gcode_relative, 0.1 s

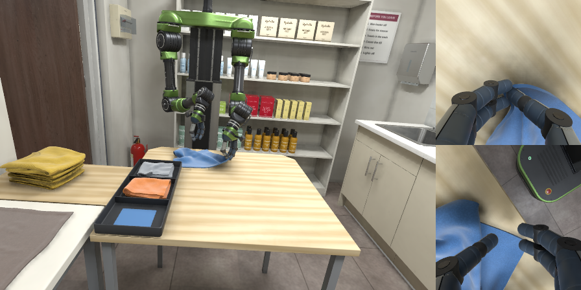R 413 -10 80, 0 0 -100, -87 50 0, 25, tips 0 -22 146, 12 20 147, -12 20 146. L 596 161 52, 0 0 -100, 67 -74 0, 0, tips 0 6 145, 12 -4 147, -12 -4 146. Base. Camera 1772 58 534, -94 4 -34, 1 100 8

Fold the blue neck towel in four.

T1 G91 G1 X0.0 Y0.0 Z0.0 A0.0 B0.0 C0.0 S25.4
T2 G91 G1 X0.4 Y0.5 Z0.2
